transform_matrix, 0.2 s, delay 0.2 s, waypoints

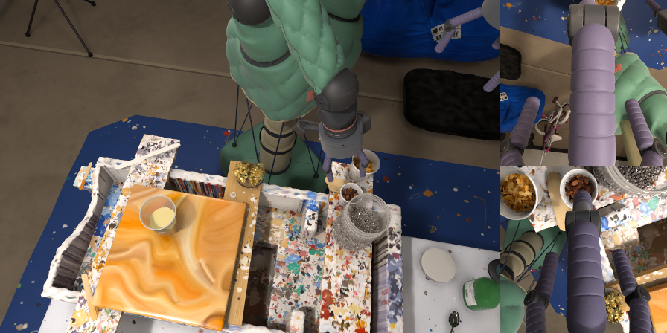R 456 -221 371, 29 15 -95, 81 -56 16, 67. L 492 -59 641, 0 0 -100, 0 -100 0, 102. Camera 618 -604 1075, -36 26 -89, 57 82 1
right matrix: 0.511 0.810 0.286 0.456 0.812 -0.565 0.147 -0.221 0.281 0.157 -0.947 0.371; gripper: 0.067
left matrix: 1.000 0.000 -0.001 0.492 0.000 -1.000 0.002 -0.059 -0.001 -0.002 -1.000 0.641; gripper: 0.102

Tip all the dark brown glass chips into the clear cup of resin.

right matrix: 0.482 0.823 0.302 0.474 0.824 -0.542 0.162 -0.206 0.297 0.170 -0.939 0.312
left matrix: 1.000 0.000 -0.001 0.492 0.000 -1.000 0.001 -0.059 -0.001 -0.001 -1.000 0.641
